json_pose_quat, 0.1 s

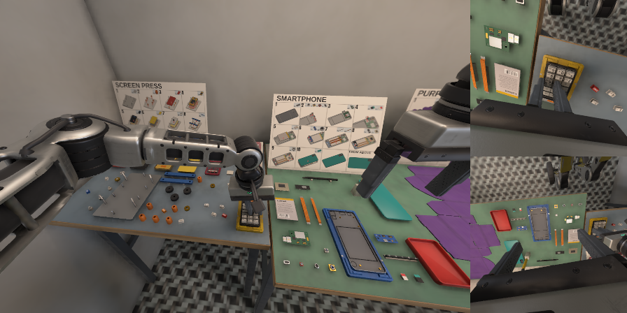R 289 -277 250, 0 0 -100, 0 100 0, 110. L 399 -71 37, -2 -17 -99, 14 97 -17, 19. Base. Camera 127 -3 442, 80 -3 -60, -3 -100 0
{"right": {"position": [0.289, -0.277, 0.250], "rotation": [0.000, 0.000, -1.000, 0.000], "gripper": 0.110}, "left": {"position": [0.399, -0.071, 0.037], "rotation": [0.004, -0.071, -0.994, 0.086], "gripper": 0.019}, "base": [0.000, 0.000, 0.000]}

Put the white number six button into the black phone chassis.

{"left": {"position": [0.399, -0.071, 0.036]}}
